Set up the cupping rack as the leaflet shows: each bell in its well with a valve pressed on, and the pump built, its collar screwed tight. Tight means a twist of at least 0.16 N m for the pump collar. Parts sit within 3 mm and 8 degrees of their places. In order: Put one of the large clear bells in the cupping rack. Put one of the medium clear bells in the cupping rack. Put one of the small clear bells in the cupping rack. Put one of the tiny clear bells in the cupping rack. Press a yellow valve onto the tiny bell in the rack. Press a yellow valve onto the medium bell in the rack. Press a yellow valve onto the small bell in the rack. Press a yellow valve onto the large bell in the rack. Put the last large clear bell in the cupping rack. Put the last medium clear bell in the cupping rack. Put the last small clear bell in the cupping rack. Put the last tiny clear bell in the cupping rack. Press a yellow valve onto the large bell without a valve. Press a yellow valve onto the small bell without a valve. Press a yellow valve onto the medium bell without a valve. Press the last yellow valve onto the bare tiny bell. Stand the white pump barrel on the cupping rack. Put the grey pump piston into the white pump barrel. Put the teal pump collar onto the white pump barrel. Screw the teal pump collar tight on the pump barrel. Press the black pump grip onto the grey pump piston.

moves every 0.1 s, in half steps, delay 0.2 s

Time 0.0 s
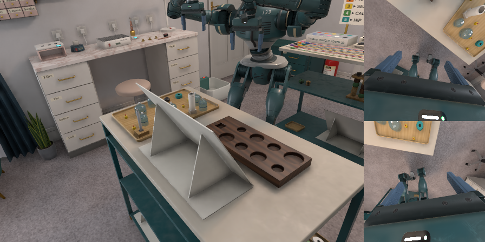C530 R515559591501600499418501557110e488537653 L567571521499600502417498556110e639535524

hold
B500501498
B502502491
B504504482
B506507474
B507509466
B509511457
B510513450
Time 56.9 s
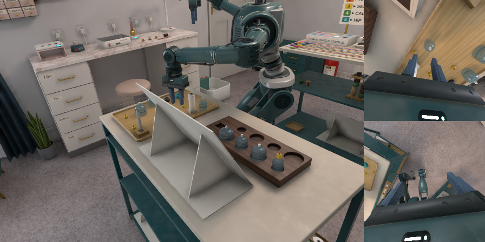C530 R519559661500600499517501599110e563537711 L485618503499600502418498558035e549559464

L430512581500516500500e417504557
L433518581501516501500e422506563
L449530566501512501500
L473546541
L491544517
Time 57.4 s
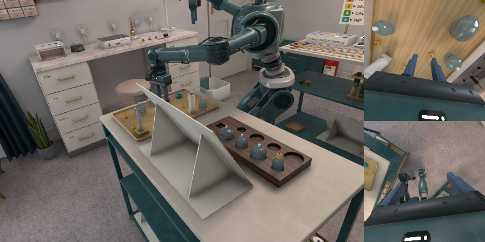C530 R519559661500600499517501599110e563538711 L467625525500600503428498569035e527560480

hold
L500504500
hold
hold
L501516499
L504532499
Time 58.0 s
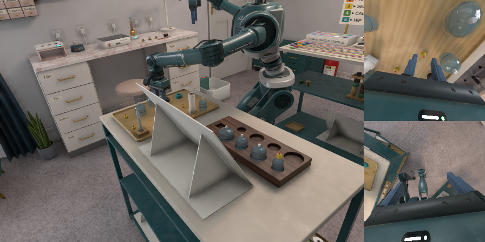C530 R519559661500600499517501599110e563538711 L466629526500600503428498569035e525563482

L504538502
L501530501
L501518501
hold
hold
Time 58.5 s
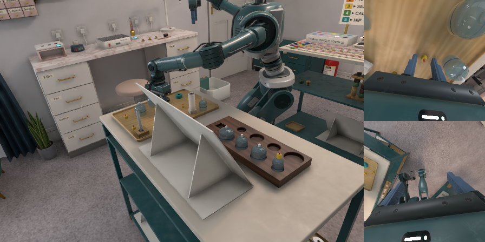C530 R519559661500600499517501599110e563538711 L467636527500600503428498569035e525565483

hold
L500500500500500500472
hold
hold
hold
hold
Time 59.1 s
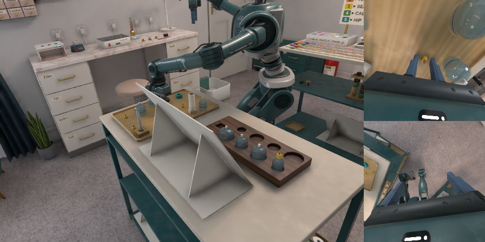C530 R519559661500600499517501599110e563538711 L467637527500600503428498569020e525565483

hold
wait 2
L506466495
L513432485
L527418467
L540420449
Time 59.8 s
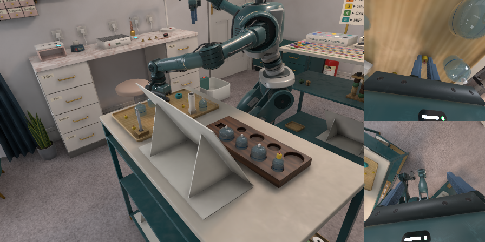C530 R518559661500600499517501599110e563538711 L468632526499600503428498569014e527563480

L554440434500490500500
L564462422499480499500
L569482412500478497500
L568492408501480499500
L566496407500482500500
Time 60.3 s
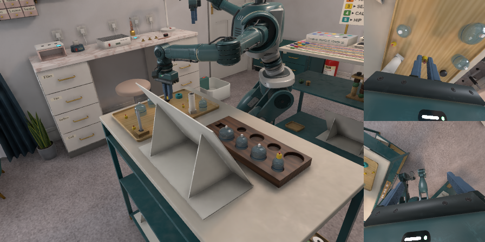C530 R519559661500600499517501599110e563538711 L482616509499600502422498562015e546559466

L567496411499480499500
L567494414499480499500
L567494414499480499500
L565492414500478500500
Re500500500 L563490412500476500500e584508494
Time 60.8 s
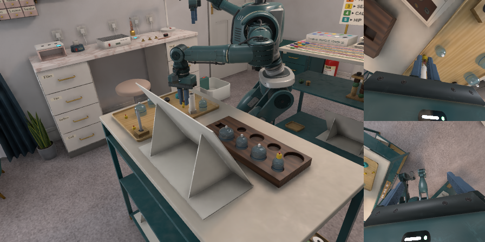C530 R519559661500600499517501599110e563538711 L500614485498600502411497546014e572558457

L565488411499478499500e578512499
L569486410499478499500e576508503
L570490414500478500500e572504507
L570496417500478500500e563504510
L566496415500480500500e553504511
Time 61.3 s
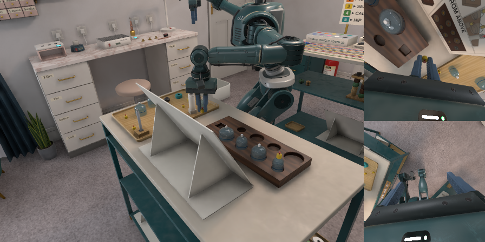C530 R519559661500600499517501599110e563538711 L518611460498600502404498526014e594560457

L566494412499480499500e545500510
L563490415499480499500e536500510
L561488419500482500500e534500510
L564488416500482500500e527498508
L567488414499482499500e521502508
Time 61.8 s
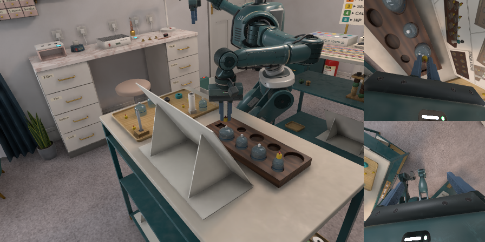C530 R519559661500600499517501599110e563538711 L535609437498600502400498507014e607561460

L564488416499484499500
L557492426497488500500
L539510448497492500500
L522528471
L508524488
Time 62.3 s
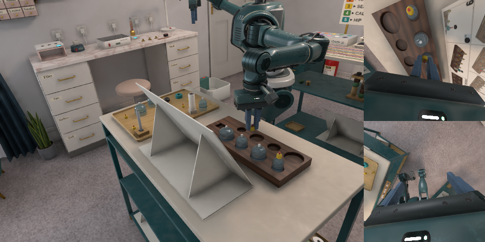C530 R519559661500600499517501599110e563537711 L552606416498600501400498493014e610560461

L500508497500500500500
L499500501
hold
hold
L500506500
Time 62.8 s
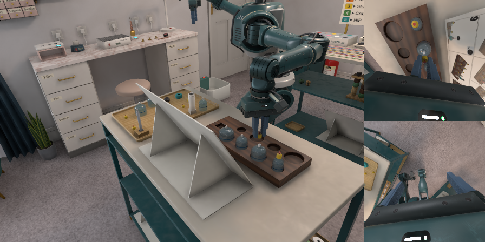C530 R519559661500600499517501599110e563537711 L554610413498600501400498492014e610560461

L503512500
L501522499
L501530499
L500528497e496514498
L500522497
L499512499
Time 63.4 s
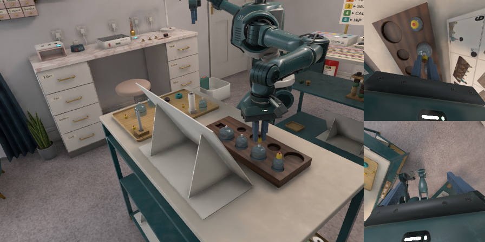C530 R519559661500600499517501599110e563537711 L554616413498600501400498492014e610562461

hold
hold
L501500499
L504498499
L504500499
L501502499
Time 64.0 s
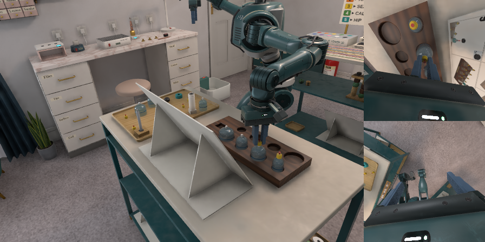C530 R519559661500600499517501599110e563537712 L554617413498600501400498492014e610563461

L501510499
L501518499
L501522499
L501526499
L501520499
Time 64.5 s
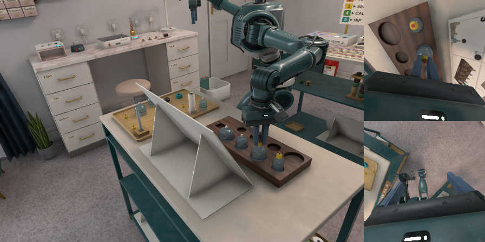C530 R519559661500600499517501599110e563537712 L554618413497600501400497493014e610563461

hold
L501508499
L503502500
hold
hold
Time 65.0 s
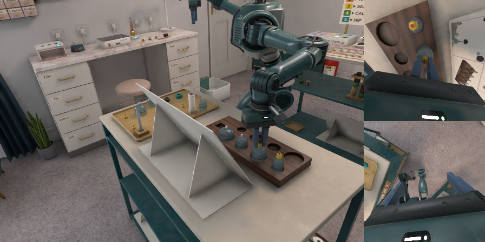C530 R519559661500600499517501599110e563537712 L554620413497600501400498492014e610563461

hold
L501500499500500500521
hold
hold
hold
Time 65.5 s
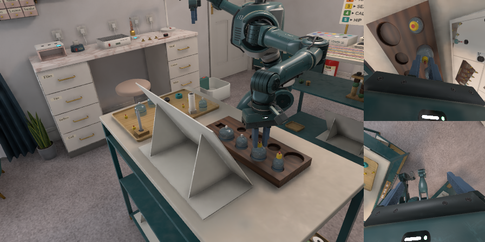C530 R519559661500600499517501599110e563537712 L555620412497600501400498493029e610563461

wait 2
L499498501
L499496501
L497480503
L494454505
L488436522e503490500
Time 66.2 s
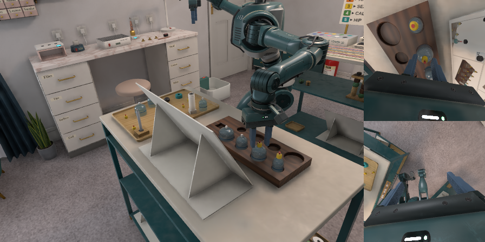C530 R519559661500600499517501599110e563537712 L554617413497600501400497492035e610562461

Re499502499 L480428549e508492503
L472442570501506499500e513492505
L467470585501516499500e508498503
L461492593500522500500e508500503
L459502597500522500500e504502502
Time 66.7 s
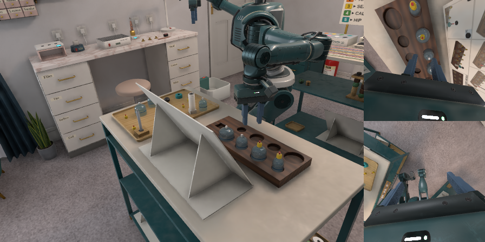C530 R519559661500600499517501599110e563538711 L548603427498600501400498498035e613560462

Re504494502 L459506600503520500500e496506496
L458508599503520500500e487508495
L458510599501520501500
L458508599500522500500
L456506600501524499500
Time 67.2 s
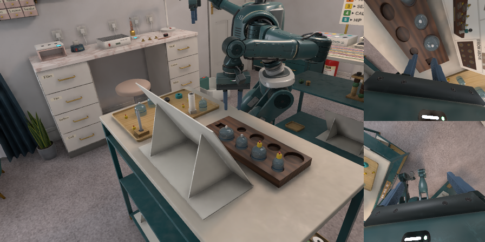C530 R519559661500600499517501599110e564537712 L536604457498600501402498520035e611561462

L458508599503522500500e454500485
L460506599503522500500e448504485
L460502599501524501500e438498486
L462504597500524500500e427494488
L462508597500522500500e423496490
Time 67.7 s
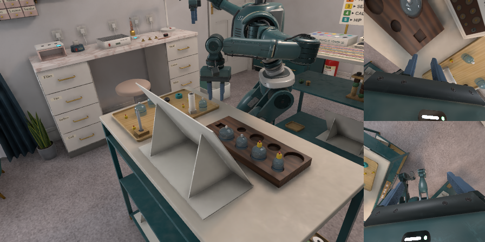C530 R519559661500600499517501599110e564537711 L527605481498600502408498539035e597560458

L461508596503522500500
L459504595503522500500
L459504595500522500500
L459504597500520500500
L460506599501520501500
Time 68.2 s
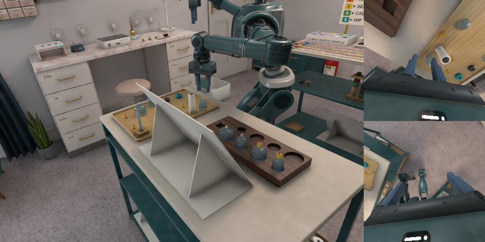C530 R519559661500600499517501599110e564537711 L516607507499600502418498558035e572558457

L458504599501520501500
L456512597500520500500
Re500500500 L459526595500520500500e402500552
L467548579503514500500e423504549
L473570560501506501500
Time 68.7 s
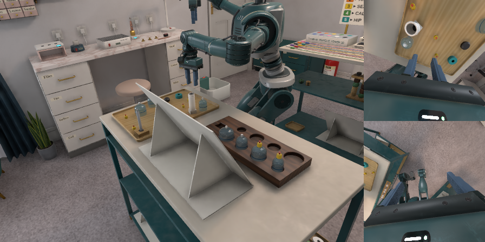C530 R519559661500600499517501599110e564537711 L505610534500600502431499572035e542558468

L484580539
L494574520
L498554507
L500526500
hold
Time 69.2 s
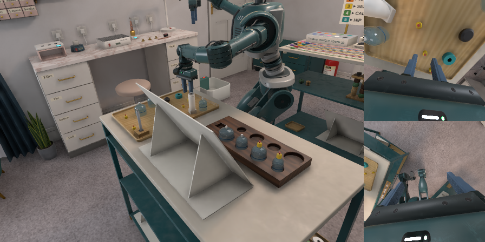C530 R519559661500600499517501599110e564537711 L501628544500600502433498574035e532564476

hold
hold
L499518499
L499534499
L499536499
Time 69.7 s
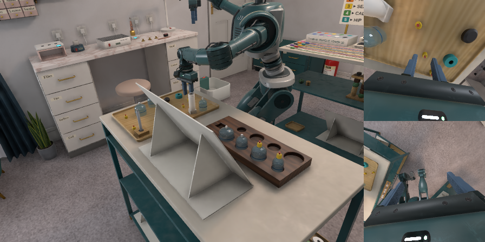C530 R519559661500600499517501599110e564537711 L501632544500600502433498574035e532565476

L499530501
L499516501
L500506500
hold
hold
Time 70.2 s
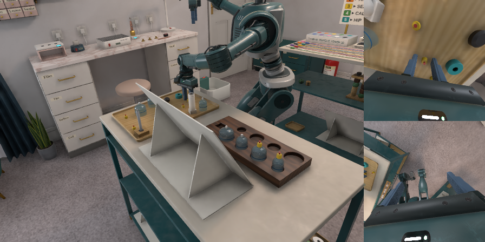C530 R519559661500600499517501599110e564537711 L501637544500600502433498574035e531567477

L500500500500500500471
hold
hold
hold
hold
hold
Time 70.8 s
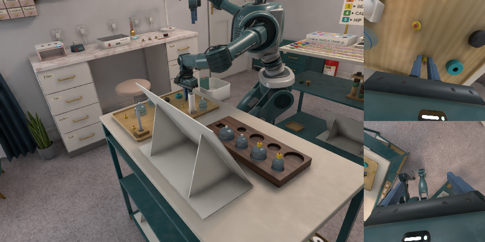C530 R519559661500600499517501599110e564537711 L501637544500600502433498574014e531567476

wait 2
L500468497
L503436494
L505416487
L508410479
L514412462
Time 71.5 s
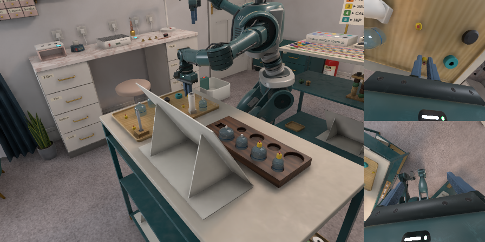C530 R519559661500600499517501599110e564537711 L501625542499600503433498574014e534563474

L522420447
L527438429499492499500
L529458413499484499500
L532474405500482500500
L537486404500480500500
